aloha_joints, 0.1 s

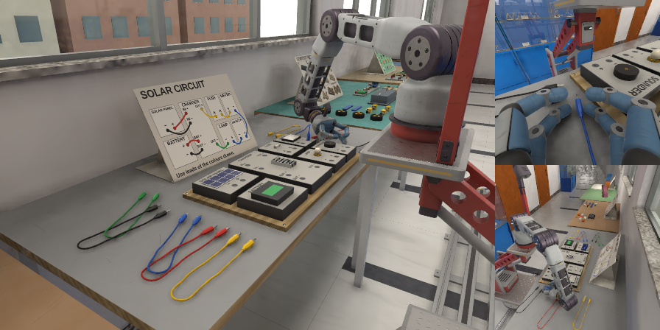R joints 37 77 76 -6 97 -93, 534 -261 29, -80 48 -35, 52 86 -1, 22, tips 18 -20 130, 18 18 128, -18 18 147, -18 -18 146. Torso joints 498. Base. Camera 128 991 451, 51 -78 -37, -84 -54 -1
[0.652, 1.347, 1.318, -0.105, 1.688, -1.616, 0.17, 0.018, -0.020, 0.130, 0.018, 0.018, 0.128, -0.018, 0.018, 0.147, -0.018, -0.018, 0.146, 0.498, 0.000, 0.000, 0.000]

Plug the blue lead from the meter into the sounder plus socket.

[0.652, 1.349, 1.316, -0.105, 1.688, -1.616, 0.18, 0.018, -0.020, 0.130, 0.018, 0.017, 0.128, -0.018, 0.018, 0.147, -0.018, -0.018, 0.146, 0.498, 0.000, 0.000, 0.000]
